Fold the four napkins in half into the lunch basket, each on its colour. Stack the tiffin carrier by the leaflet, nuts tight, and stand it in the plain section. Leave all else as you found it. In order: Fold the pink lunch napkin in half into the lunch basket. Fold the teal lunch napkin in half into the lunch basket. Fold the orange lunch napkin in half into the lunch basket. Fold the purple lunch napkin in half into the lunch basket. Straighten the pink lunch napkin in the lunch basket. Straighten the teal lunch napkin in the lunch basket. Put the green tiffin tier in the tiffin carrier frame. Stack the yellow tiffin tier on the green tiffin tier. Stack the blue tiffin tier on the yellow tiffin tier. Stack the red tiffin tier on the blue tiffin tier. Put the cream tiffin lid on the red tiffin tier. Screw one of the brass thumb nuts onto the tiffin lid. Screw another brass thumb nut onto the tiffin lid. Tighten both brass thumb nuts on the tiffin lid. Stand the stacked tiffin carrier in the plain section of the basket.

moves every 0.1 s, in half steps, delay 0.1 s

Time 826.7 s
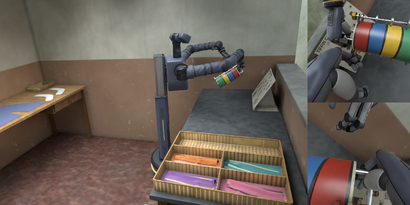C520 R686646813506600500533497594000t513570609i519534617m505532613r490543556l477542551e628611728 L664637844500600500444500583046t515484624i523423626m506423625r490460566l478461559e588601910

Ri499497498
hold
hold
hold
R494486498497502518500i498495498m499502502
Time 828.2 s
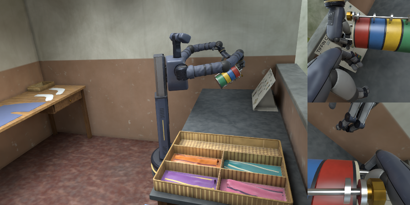C520 R686647813509600502533495594000t513570609i519534617m505533614r490543556l477542551e628611726 L664637844499600500444500583046t515484624i523423626m506423625r490460566l478461559e588601910

hold
Ri499497499
hold
Ri498494497
Ri499495497
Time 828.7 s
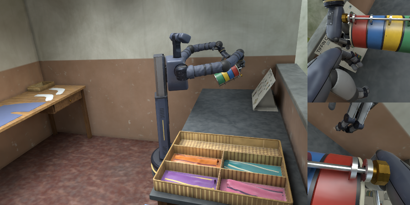C520 R686646813508600502533495594000t514571609i520536619m505532613r490543556l477542551e628611727 L664637844500600500444500583046t515484624i523423626m506423625r490460566l478461559e588601910

hold
hold
Ri499497498
Ri499498498
Ri499497498
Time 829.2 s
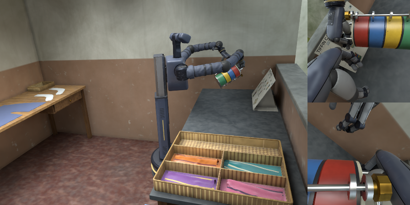C520 R686647813509600503533494594000t514570609i519533617m505533614r490543556l477542551e628612726 L664637844499600500444500583046t515484624i523423626m506423625r490460566l478461559e588601910

Ri499498499
hold
Ri499496498
Ri498494497
hold
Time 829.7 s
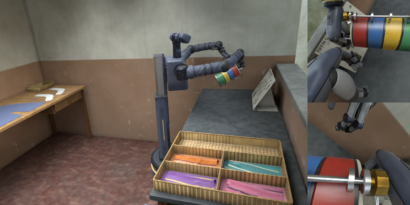C520 R686646813507600502533496594000t513570609i519535619m505532614r490543556l477542551e628611728 L664637844500600500444500583046t515484624i523423626m506423625r490460566l478461559e588601910

hold
Rt506506497i498494496
Rm499502502
hold
hold
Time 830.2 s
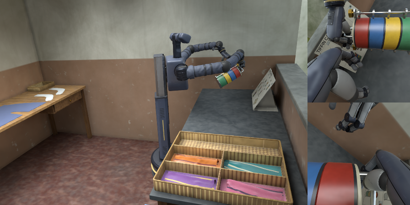C520 R687647813508600503533495594000t513570609i518532617m505533614r490543556l477542551e628612727 L665637844499600500444500583046t515484624i523423626m506423625r490460566l478461559e588601910

hold
Rl501500501
Rr500500501
Rm499502501
hold
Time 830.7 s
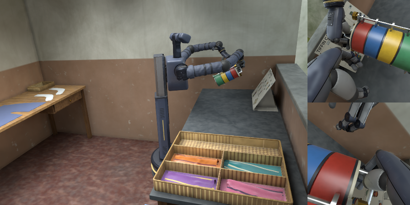C520 R687647813508600500534497594000t513570609i518532617m505532614r490543556l478542551e628611728 L665637844499600500444500583046t515484624i523423626m506423625r490460566l478461559e588601910

hold
hold
Rt504493506i502506503m500507505
Ri501504502
Rt506506497i498495497m499500500
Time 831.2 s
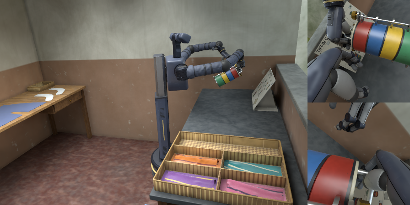C520 R687647813508600500533497594000t513570610i519533618m505534615r490543557l478542552e628611728 L664637844499600500444500583046t515484624i523423626m506423625r490460566l478461559e588601910

Rt506510493
Ri496488493m500500501
Rt503490506i500501500m501511508
Rt503485509i502506503m500513509
Rt505498503i500501501m500507505l501499501
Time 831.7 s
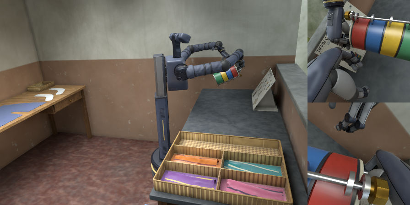C520 R686647814508600500533497594000t513569611i519534619m505532614r490543557l478542552e628611728 L664637844500600499444500583046t515484624i523423626m506423625r490460566l478461559e588601910

Rt506511493i498494496m499498499l501499500
Rt503503498i497495497m500500501
Rt501494504i498500500m501506505r499499501l501500500
Rt505510493i496491495m499498500r499500500
Ri496488493r499500499
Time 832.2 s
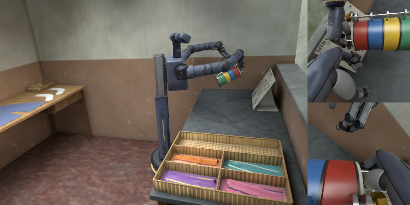C520 R686646813508600502533496594000t515566613i522543623m505537617r490543557l478541552e628611727 L665637844499600500444500583046t515484624i523423626m506423625r490460566l478461559e588601910

Rt504512491i495487492m499496497l500501499
hold
Ri497492496
Rt504505498
Rm499503503r500501499
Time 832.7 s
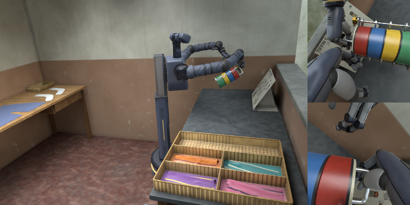C520 R686647813507600501533497594000t515571609i521539619m505531613r490543557l477542551e628611728 L664637844500600500444500583046t515484624i523423626m506423625r490460566l478461559e588601910

Rt504504498i498495498
Rt504500500i499498499m500506505
Rt504497502i500500501m500507505
Rt505501499i499498498m499504503
Rt505507495i498494496m499500500
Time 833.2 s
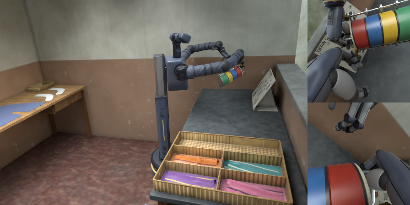C520 R686646813507600503533495594000t514570611i521538620m506534615r490543556l477542551e628611727 L664637844500600500444500583046t515484624i523423626m506423625r490460566l478461559e588601910

Ri497492495
Rm499498500
hold
Rt505505497
Rt505504498i498495497m499503502
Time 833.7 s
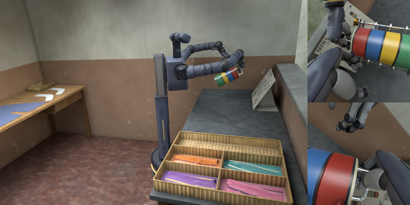C520 R686647814507600501534496594000t514571609i520538620m506531614r490543556l477542551e628611728 L664637844500600499444500583046t515484624i523423626m506423625r490460566l478461559e588601910

Rt505502499i499497498m499505503
Ri499498499
Rt505506496i499497498m499502502
hold
Rt505505497i497492497m499499501
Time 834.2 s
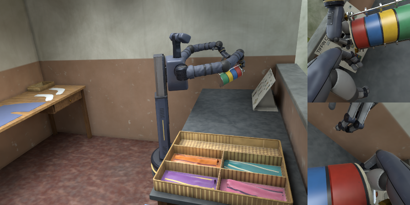C520 R686646812507600502533496594000t514571610i520538619m506534615r490543556l477542551e628611727 L664637843500600500444500583046t515484624i523423626m506423625r490460566l478461559e588601910

Ri496491496
hold
Rt506506496i496490494
Rt506507495r500499501l501499501
Rr500499502
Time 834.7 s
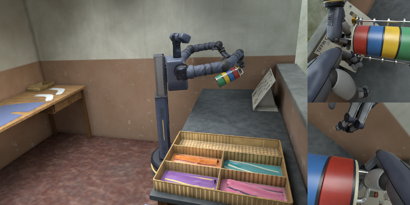C520 R686647813508600502534496594000t513570611i519535619m506531614r490543556l477542551e628611727 L664637844500600500444500583046t515484624i523423626m506423625r490460566l478461559e588601910

hold
Rl501500501
Rt506506497
hold
hold
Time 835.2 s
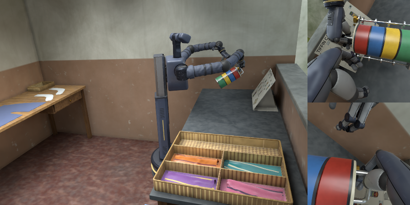C520 R686647813507600501533496594000t513570610i518532618m506531614r490542558l478541553e628611728 L664637844499600500444500583046t515484624i523423626m506423625r490460566l478461559e588601910

hold
hold
hold
hold
hold
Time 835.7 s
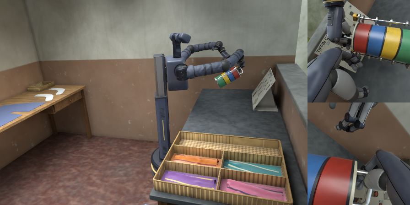C520 R686647813507600501533497594000t513571610i518532617m506531614r490542558l478541553e628611728 L664637844499600500444500583046t515484624i523423626m506423625r490460566l478461559e588601910

hold
Rt503481512i504512506m500515509r500500501
hold
Rt507508495i499497498m499500500
Rt505505496i499497498m500501500
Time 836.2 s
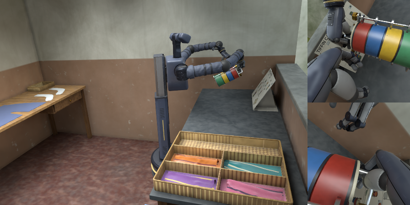C520 R687647813509600500533497594000t513564616i521540621m505537618r490542559l478541553e628611727 L664637844499600500444500583046t515484624i523423626m506423625r490460566l478461559e588601910

Rt503506495i497493496m500499499r500500499
Rt505512491i495488493m499497498
Rt504510492i495490495m499497499r500501498l501500499
Rt504509494
Rt504505497m499500502r499501498l501501498
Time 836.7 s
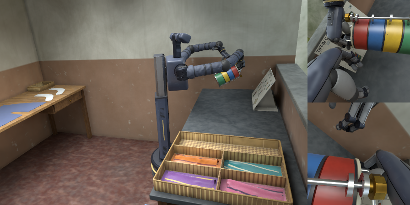C520 R687646813508600501533496594000t515571610i521540620m506533614r490542558l478541553e628611727 L665637844499600500444500583046t515484624i523423626m506423625r490460566l478461559e588601910

Rl500501499
Ri497492495
Ri498494497
Ri498494497l501499500
Rt506506496m498502501
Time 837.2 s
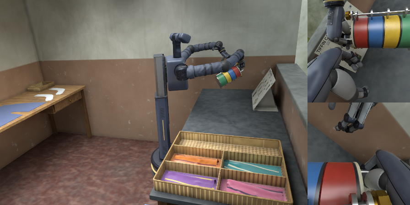C520 R687646813507600503533495594000t513571610i519534618m506531614r490543556l477542551e628611727 L665637844499600500444500583046t515484624i523423626m506423625r490460566l478461559e588601910

Ri498494496r500500501l501499501
Rr500499501
Ri498496497r500499501
Rt506506497l501500501
hold
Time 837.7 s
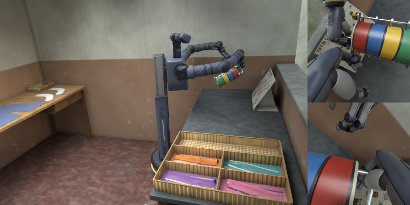C520 R686647813507600502533496594000t513571609i518531617m505531614r490542557l477541552e628611727 L664637844499600500444500583046t515484624i523423626m506423625r490460566l478461559e588601910

Ri499497498
Rt503475513i505513507m501518510r500500501
R492482494499500514500t503476513l501500501
R491476496500502510500t503481511i503510505m501515509
R488470496498502506500t504503499i498496498m500501502l501500500
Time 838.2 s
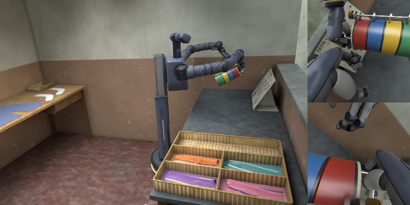C520 R687647812509600501533496594000t513562616i522542623m505538618r490542558l477541553e628611727 L665637844499600500444500583046t515484624i523423626m506423625r490460566l478461559e588601910

R494478491497502500500t502510495i496493496m500497499
R497476488498500499500t503517491i497491495m500495497e497478490
R491468486497498500500t505518489i497490494m500496497
R483464492494500501500t506521485i496488493m499493495r500501499l501500499
R479466502493502500500t506516488r500501498
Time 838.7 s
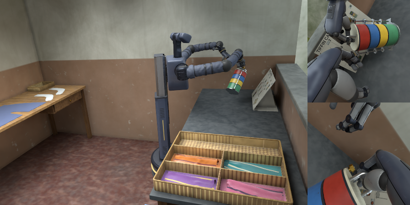C520 R687643810518598504532491594000t514563615i521542621m505539618r490542558l478541553e627608720 L665638843499600500444500583046t515484624i523423626m506423625r490460566l478461559e589600910

R488468503495504496500t505511492m499497498l500501498
R492472497494502498500t504506497i499495498
R497474488494502498500i499497498m499502502r499500499
R494474488497500498500m499503503
R489472492497500498500t505502499i500499499m499505504
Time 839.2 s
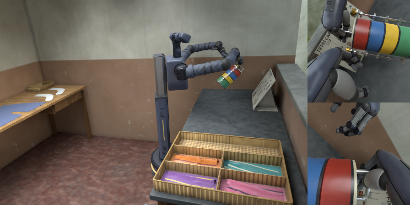C520 R685639811530595503532487594000t513571610i519535618m506531613r490543557l477542551e627605717 L664637844499600500444500583046t515484624i523423626m506423625r490460566l478461559e588600910

R486474495497500498500t505504498i500499500m499503503
R486480495496500499500t505505496i499497499m499502501
R488482493497500500500
R490482493498500499500t506505497
R490484490497500498500
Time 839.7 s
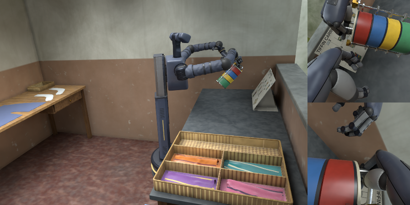C520 R684636809542591504529483594000t513572609i520536619m506532614r490543556l477542551e625604712 L664637844500600500444500583046t515484624i523423626m506423625r490460566l478461559e588600910

R487484490496500499500e495482496
R486482492496500499500t505502499i499498499m498504503
R488480493498500499500t505501500m498504504
R489484494497502500500t505504497i499495498m498501502
R490486493496502499500t505505496i498495497
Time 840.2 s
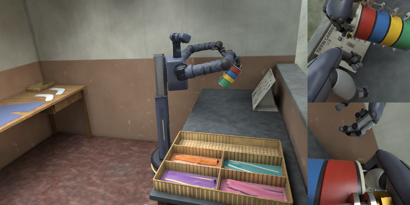C520 R683634807554584505525478594000t514572610i520537619m505532614r490543556l477542551e624603707 L664637844500600500444500583046t515484624i523423626m506423625r490460566l478461559e588600910

R488486493496500499500
R489484492496500499500i498494496r500500501l501500501
R486486492496500499500
R486484492497500498500
R488486493497500498500t503490507i501504502m500510506
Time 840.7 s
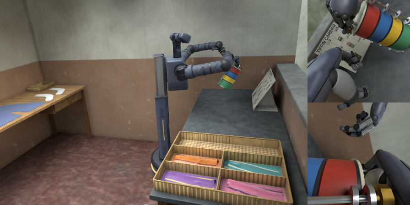C520 R682633806564577506522474594000t513573609i519535618m506530614r490542557l477542552e623604703 L664637844499600500444500583046t515484624i523423626m506423625r490460566l478461559e588600910

R489486494496500502500t503489508i502505503l501499500
Ri502505503m500510506
Rt503496503i499500500m501506504l501499501
Rt503505496i496491495m500500501
Rt503510493i495488494m500497499l501500500
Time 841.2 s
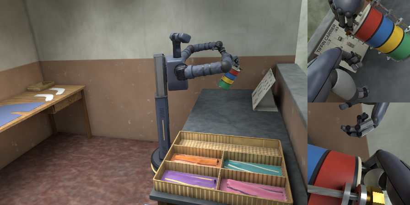C520 R681632805569572506520472594000t516564615i524546624m505538618r490542557l478541552e623606702 L664637844500600500444500583046t515484624i523423626m506423625r490460566l478461559e588600910

Rt504511492i496486492m500497498
Rt505509494i496486492m499497498l501501499
R487486500497500510500t504506496i496490494r500501499
R489486502496500505500t504503498i498494497m499500501l500501499
R492490501498500499500t504497502i500499500m499505503
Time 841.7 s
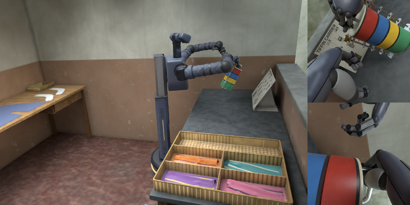C520 R682633804569572507519473594000t514574608i520536618m506532614r490543557l478541552e623605701 L664637843499600500444500583046t515484624i523423626m506423625r490460566l478461559e588600910

R496494495499500494500t503491506i501503502m499509506l501500500e498494496
R490494493498500496500t504493505i500501501r500499500
R485488494499498494500t506506496i498494496m498501501
R487492498501498496500t506509493r499500500
R492494497498498496500
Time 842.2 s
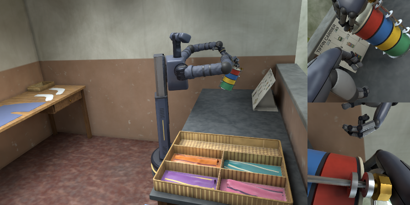C520 R681632804577563507516470594000t514569612i521541621m505538617r490542557l478542552e623609700 L664637843500600500444500583046t515484624i523423626m506423625r490460566l478461559e588600910

R491492498498498496500t505504497i498494497l500500499
R487490500499498494500t504496503i500500501m499504503
R487490500498500493500t503490507i501504502m500508505r500500501l501499500
R490492497496500495500t503487508i501504502m500511507r500499502l501499502
R489492494498498496500
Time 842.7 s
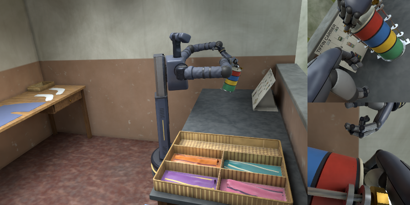C520 R681633804585552509510467594000t514571611i521539621m504533615r490543556l477541551e623616698 L664637844500600500444500583046t515484624i523423626m506423625r490460566l478461559e588600910

R490490493499498494500t502503498i497492496m501502501l501500502
R491490496499498492500t504514490i494485492m499494496l501500500
R490490500499498492500r500501498l501501499
R488492499499498492500t505510493m499496499l501501498
R488490496499498492500t504504498
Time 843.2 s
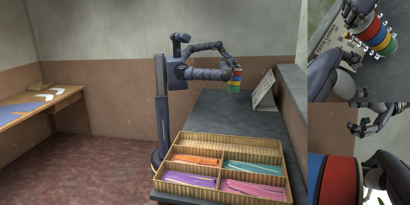C520 R680633803590541511505465594000t515573609i522541621m505534615r490542558l478541553e622622696 L665637844499600500444500583046t515484624i523423626m506423625r490460566l478461559e588600910

R490490497499498492500t503493505i499500500m499507505
R493490500t503487508i501504502m499510506r500499501l501499501
R497492498499500502500t503486508i502506503m500510506r500499502l501499502
Rt504498502i500499500m500504503
Rt505511492i496489494m499495497r500501500l501500500
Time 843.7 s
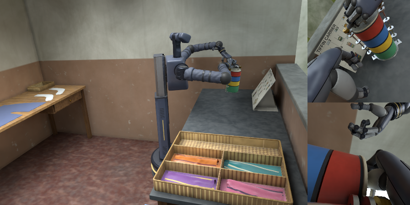C520 R680633803594533512500464593000t514567613i522542622m505537617r490542557l478541552e621627695 L665637844499600500444500583046t515484624i523423626m506423625r490460566l478461559e588600910

Rt504514489r500501499
Rt503507495i495490495m499498499r500501498l500501499
Rt503499501i497494497m499503502
Rt503492506i499500500m500508505l501500500
Rt502487508i500503502m500510507r500499501
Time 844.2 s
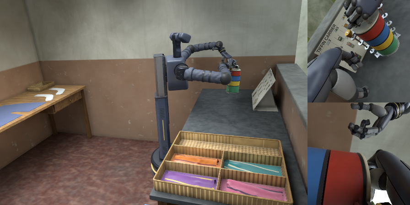C520 R680633803594533513500464593000t514573609i521538620m505532614r490543556l477542552e621627695 L665637844499600500444500583046t515484624i523423626m506423625r490460566l478461559e588600910

Rt502490506i500502501r500499502l501499501
Rt503498502i498495498m501505504
R494490498t504511492i495486492m499496497
Rt504512491r499501499l501500499
Rt503505496i496489494m500499500
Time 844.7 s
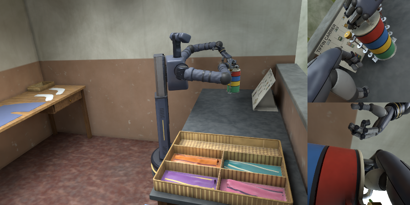C520 R680633803594533512501464593000t516566614i523545624m505537617r490542558l478541553e621627695 L665637844499600500444500583046t515484624i523423626m506423625r490460566l478461559e588600910

Rt503505496i496489494m500499500
Rt503502499i497492496m499502502r500500499
hold
Rt504500500i498495497l500501500
Rt504493505i500501500m500508505
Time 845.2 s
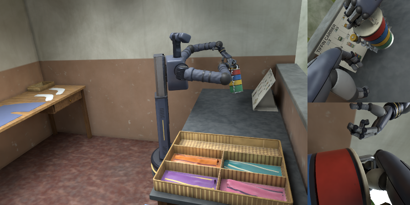C520 R680633803594533513500463593000t514572609i520538620m505532614r490543557l478541552e621628695 L665637844499600500444500583046t515484624i523423626m506423625r490460566l478461559e588600910

Rt503492506r500500501l501500501
Rt503496503i499500500m500506504
Rt505509493i497491495m499498499
Ri496487493r500501499l501500499
Ri497486492
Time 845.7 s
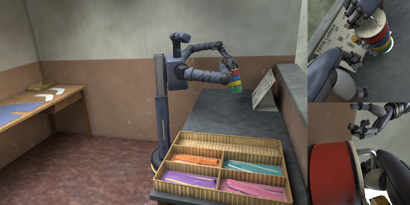C520 R680633803594533513500463593000t514568612i521544622m505537617r490542558l478541553e621627695 L664637844499600500444500583046t515484624i523423626m506423625r490460566l478461559e588600910

Rt504505497i497490494r500501498
Rt504498502i499496498m499504503l500500499
Rt504494505i500501501m499508506r499500500
Rt504493505i501502501m499509506l501500500
Rt506506496i498493496m499500501r500499501l501500501
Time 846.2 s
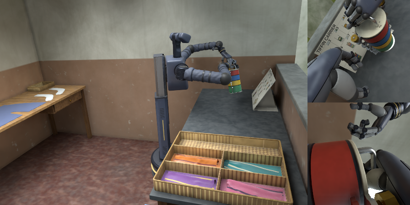C520 R680633802594533513500463593000t513571610i520537619m505532615r490543556l477541551e621627695 L664637843500600500444500583046t515484624i523423626m506423625r490460566l478461559e588600910

Rt504500500i500498499m500503502
Rt505509494i497493496m499497498
Rt505501500i499497498m499502501
Rt506504498i499496497m499500500
Rt504498502i499498500m500504503r500501499l500500499
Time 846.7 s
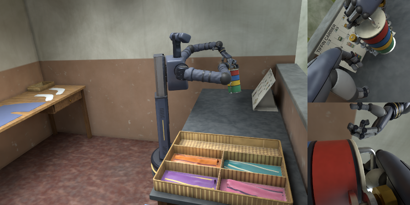C520 R680633803594533512501463593000t514571610i519536619m505534615r490542557l478541552e621627695 L664637844499600500444500583046t515484624i523423626m506423625r490460566l478461559e588600910

Rt504497502i500501500r500501500l501500500
Rt503495503i500501500m500505503
Rt503488507i500503501m500508505r500499501
Rt506504498i499495496m499500500r499499502l501499501
Rt507512491i498492494m499494496r499500500
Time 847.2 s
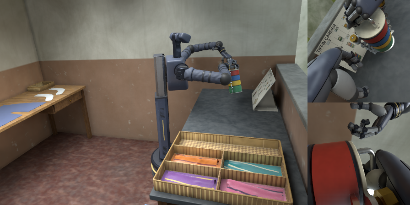C520 R680633802594533512501463593000t512566613i520539621m505539618r490543557l478541552e621627695 L665637844499600500444500583046t515484624i523423626m506423625r490460566l478461559e588600910

Rt506515489i496488493l500500499
Rt504509493r500501498
Rt504504498i498493496m499499500
Rt503494505i500500501m500506504
Rt502493506i500501501m501507505
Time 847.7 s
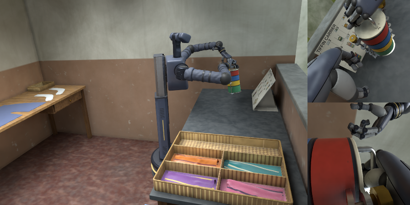C520 R680633803594533512500463593000t515573608i520536619m504532614r490543557l478541551e621627695 L664637844499600500444500583046t515484624i523423626m506423625r490460566l478461559e588600910

Rt502488508i501504502m501510507r500500501l501500501
Rt501483510i501503502m502511508
Rt503496503i499497498m501507505
Rt504510493i495488493m500497497
Rt503509495i496491495m500498498
